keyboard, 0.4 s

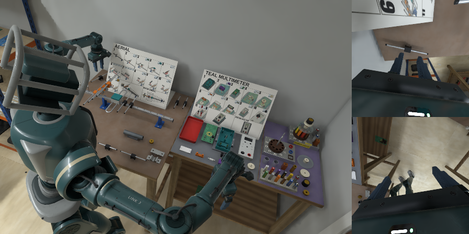R 263 874 468, 0 100 0, 23 0 -97, 110. L -391 957 1337, -2 100 1, -61 -1 -79, 36. Base. Camera 1056, 8 71 70, 99 -11 0

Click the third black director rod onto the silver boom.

L> a3 f39 w9 e1 l1
